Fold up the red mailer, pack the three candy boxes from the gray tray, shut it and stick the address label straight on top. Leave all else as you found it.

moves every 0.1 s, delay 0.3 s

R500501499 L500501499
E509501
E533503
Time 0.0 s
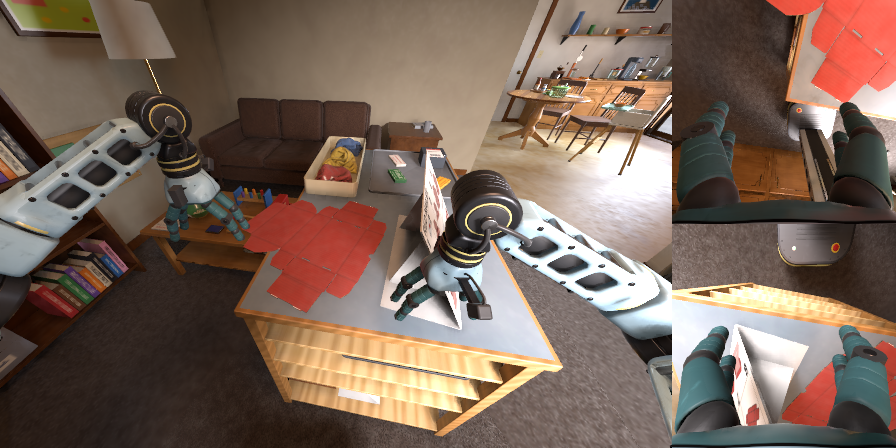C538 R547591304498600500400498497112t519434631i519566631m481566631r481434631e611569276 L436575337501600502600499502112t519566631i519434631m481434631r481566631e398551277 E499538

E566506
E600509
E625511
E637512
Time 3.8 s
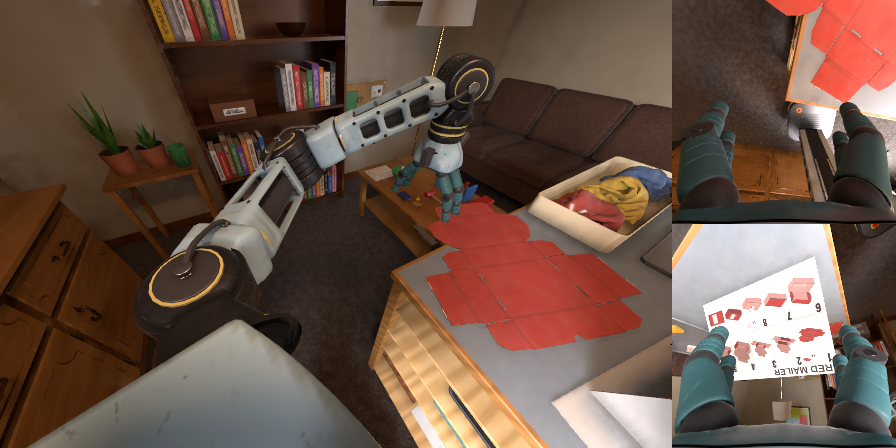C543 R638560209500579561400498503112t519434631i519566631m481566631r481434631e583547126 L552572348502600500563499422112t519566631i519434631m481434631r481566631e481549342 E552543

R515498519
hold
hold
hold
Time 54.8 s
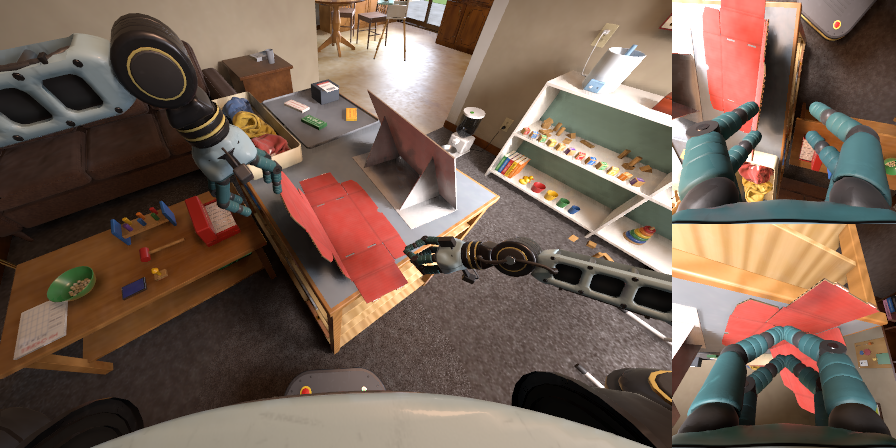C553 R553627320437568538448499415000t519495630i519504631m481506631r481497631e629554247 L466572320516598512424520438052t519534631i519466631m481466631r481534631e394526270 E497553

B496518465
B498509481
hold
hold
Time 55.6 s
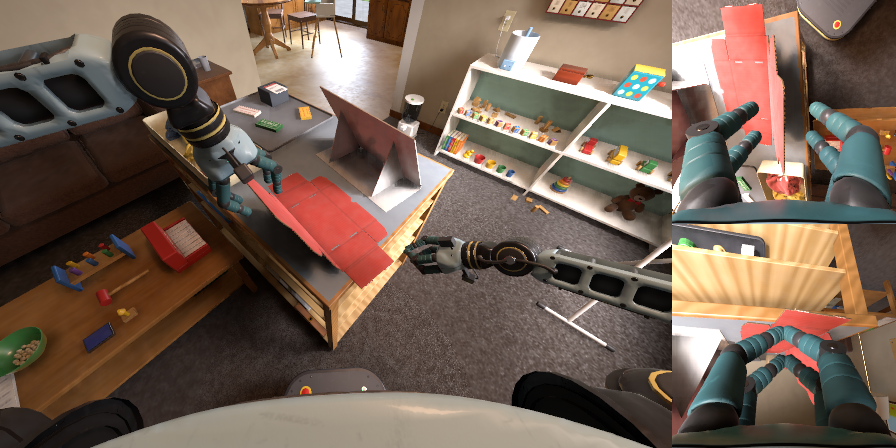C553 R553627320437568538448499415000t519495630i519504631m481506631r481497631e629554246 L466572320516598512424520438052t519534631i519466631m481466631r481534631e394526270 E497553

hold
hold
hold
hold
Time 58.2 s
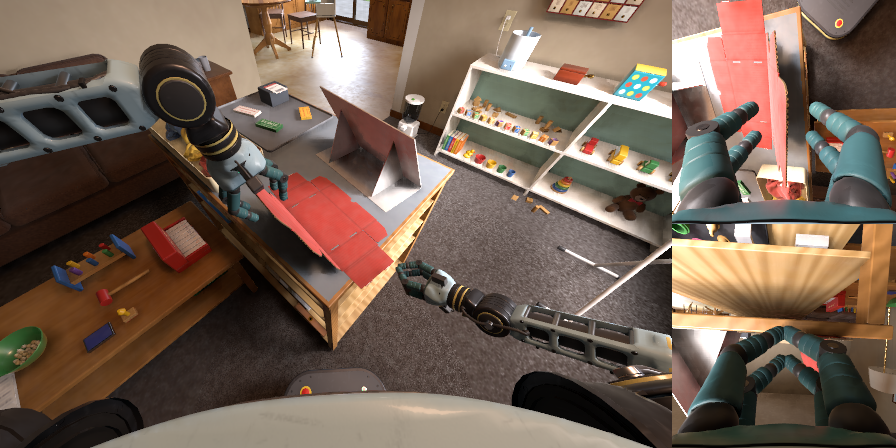C553 R548643312432538563434506425000t519495630i519504631m481506631r481497631e626572238 L467579322516598511424520438052t519534631i519466631m481466631r481534631e395528272 E497553

R462523479514511513500e435547464 L501514502
R451521482514510514500e434543480 L501514501
R441518484515510514500e434540496 L502514500
R442515486513509512500e439533504 L502513500
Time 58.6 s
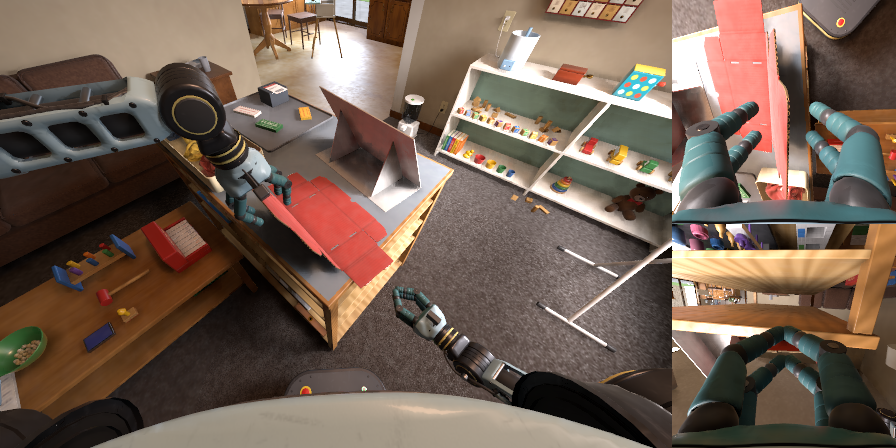C553 R545654302437514577423506436000t519495630i519504631m481506631r481497631e610593216 L468584323516598512424520438052t519534631i519466631m481466631r481534631e395530274 E497553

R449511489511508510500 L501511500
R465506492507505506500 L501508500
R481504496
R493502498
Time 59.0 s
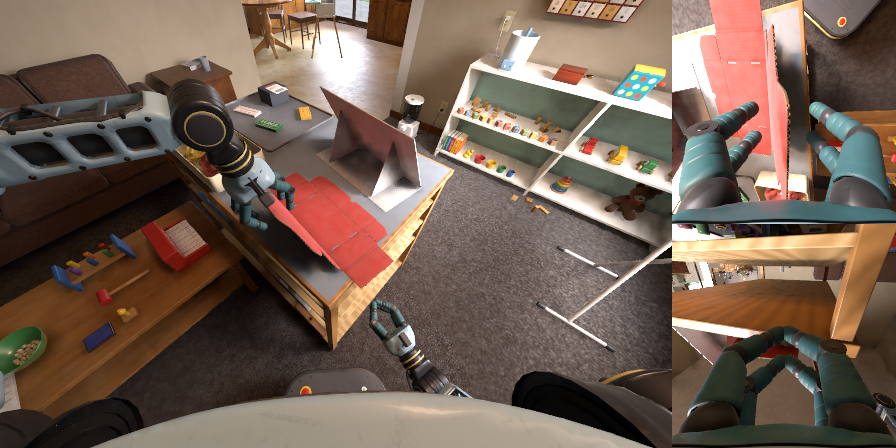C553 R528660296447491584415503447000t519495630i519504631m481506631r481497631e588608212 L469588323516598512424520438052t519534631i519466631m481466631r481534631e396531274 E497553

hold
hold
hold
hold
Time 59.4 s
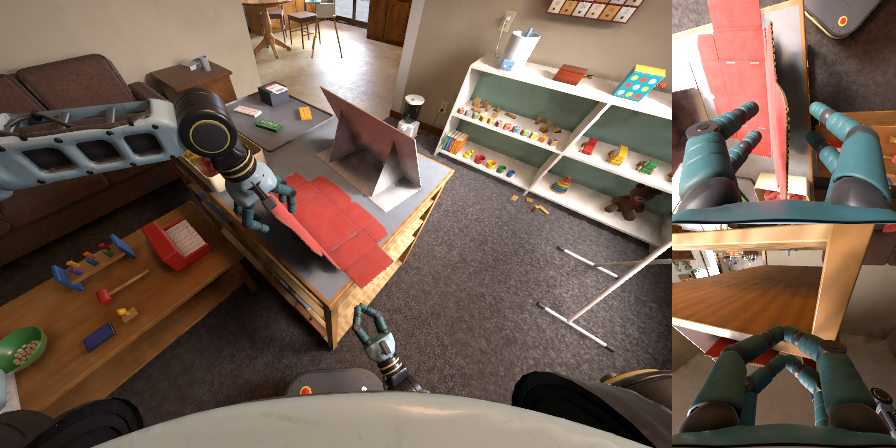C553 R520661295451483586413501451000t519495630i519504631m481506631r481497631e579612214 L469590324516598512424520438052t519534631i519466631m481466631r481534631e396532275 E497553

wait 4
Re501500499
Re501500499 L501500499
Re501500499
Re501499499
hold
hold
hold
Lt500495500i500505500m500505500r500495500
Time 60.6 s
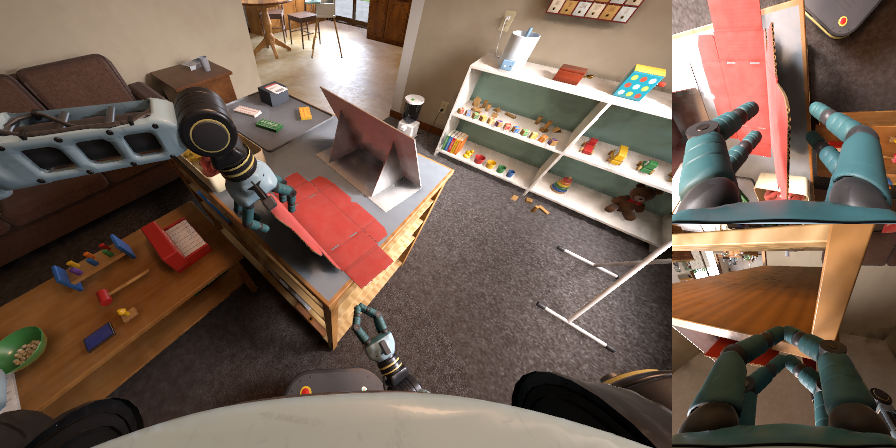C553 R520661295451483586413501451000t519495630i519504631m481506631r481497631e579612214 L469590324516598512424520438052t519534631i519466631m481466631r481534631e396532275 E497553

hold
Lt500495500i500505500m500505500r500495500
Lt500495500i500505500m500505500r500495500
Lt500495500i500505500m500505500r500495500
Lt500495500i500505500m500505500r500495500
Lt500495500i500505500m500505500r500495500
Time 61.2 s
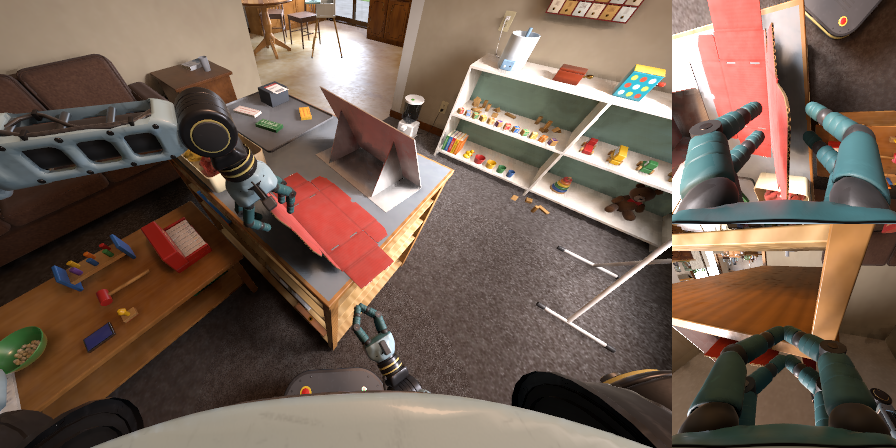C553 R520661295451483586413501451000t519495630i519504631m481506631r481497631e579612214 L469590324516598512424520438043t519530631i519470631m481470631r481530631e396532275 E497553

Lt500495500i500505500m500505500r500495500
Lt500495500i500505500m500505500r500495500
Lt500495500i500505500m500505500r500495500
Lt500495500i500505500m500505500r500495500
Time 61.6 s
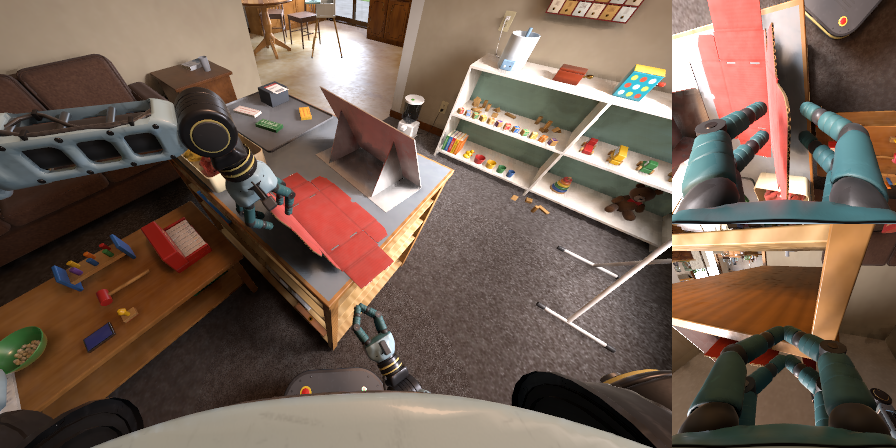C553 R520661295451483586413501451000t519495630i519504631m481506631r481497631e579612214 L469590324516598512424520438032t519523631i519475631m481475631r481525631e396532275 E497553

Lt500495500i500505500m500505500r500495500
Lt500495500i500505500m500505500r500495500
Lt500495500i500505500m500505500r500495500
Lt500495500i500505500m500505500r500495500
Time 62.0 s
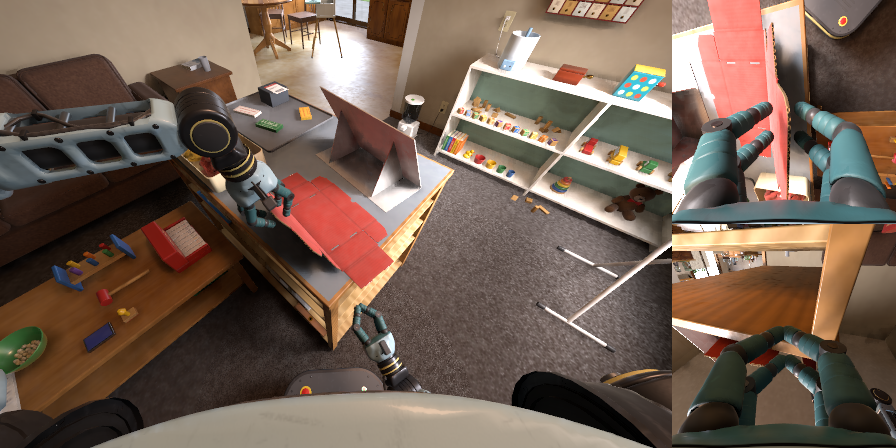C553 R520661295451483586413501451000t519495630i519504631m481506631r481497631e579612214 L469590324516598512424520438020t519517631i519481631m481481631r481519631e396532275 E497553

Lt500495500i500505500m500505500r500495500
Lt500495500i500505500m500505500r500495500
Lt500495500i500505500m500505500r500495500
Lt500496500i500505500m500505500r500495500
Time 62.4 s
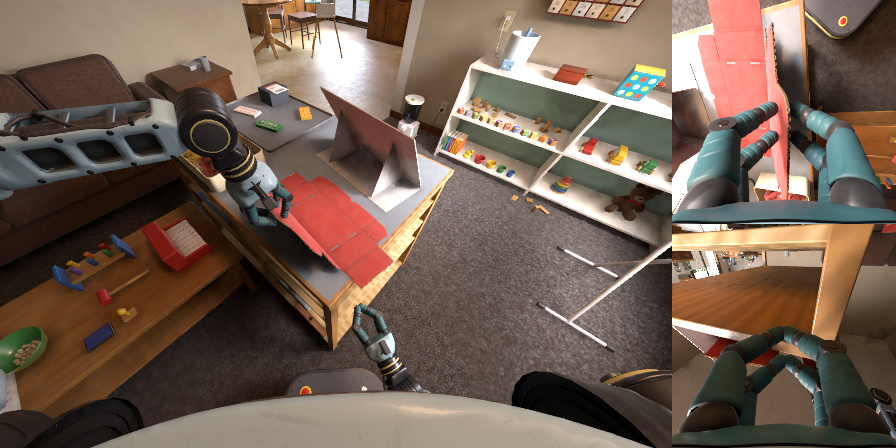C553 R520661295451483586413501451000t519495630i519504631m481506631r481497631e579612214 L469590324516598512424520438008t519511631i519487631m481487631r481513631e396532275 E497553

Lt500499499i500501499m500501499r500499499
Lt500489494i500516492m500515492r500485492
Lt500481488i500528482m500528482r500473482
Lt500476485i500535475m500534476r500467476
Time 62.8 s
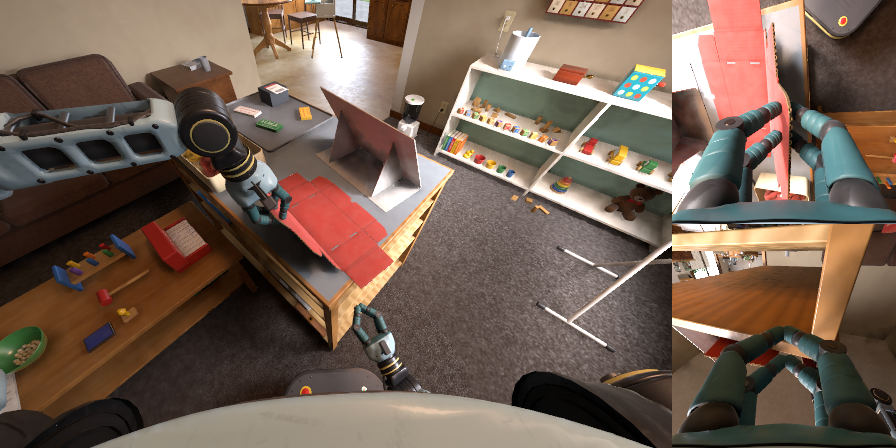C553 R520661295451483586413501451000t519495630i519504631m481506631r481497631e579612214 L469590324516598512424520438000t519507632i519491632m481491632r481508632e396532275 E497553

Li500533476r500468477
hold
Lm500532477
hold
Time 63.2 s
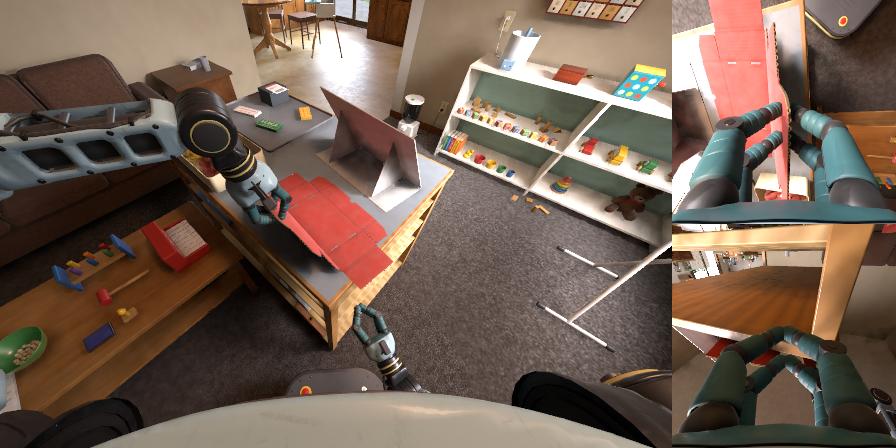C553 R520661295451483586413501451000t519495630i519504631m481506631r481497631e579612214 L469590324516598512424520438000t519505630i519493630m481493630r481506630e396532275 E497553

L500500497
L499498494
L497498490500502500500
L495498487500503500500
L493500483499505501500
L492500479499506501500
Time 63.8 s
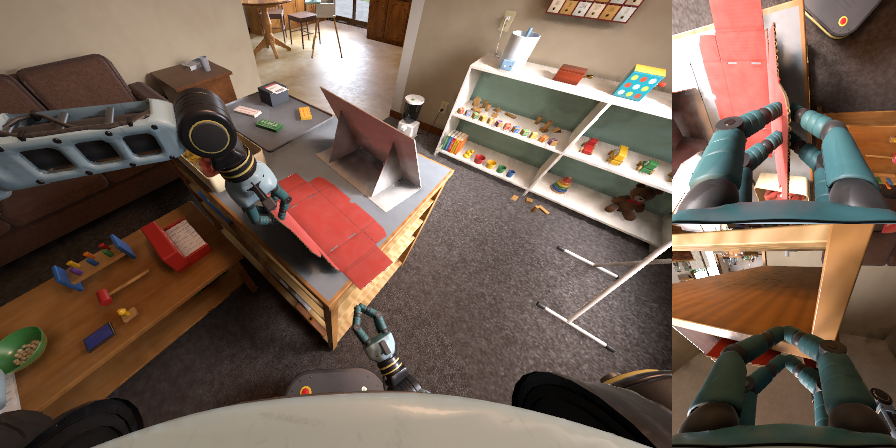C553 R520661295451483586413501451000t519495630i519504631m481506631r481497631e579612214 L469590323516598512424520438000t519505630i519493630m481493630r481506630e396532274 E497553

L490500476499508501500
L488500475499509501500
L486501476499511502500
L485501477499512502500
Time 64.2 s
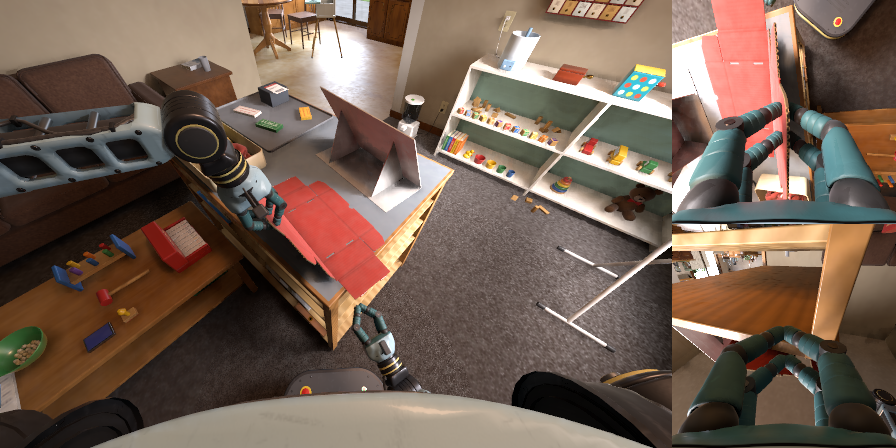C553 R520661295451483586413501451000t519495630i519504631m481506631r481497631e579612214 L467589318517598511421520442000t519505630i519493630m481493630r481506630e393532271 E497553

L485501479498513503500
L484501482498514503500
L484501486498516504500
L483501489498517504500
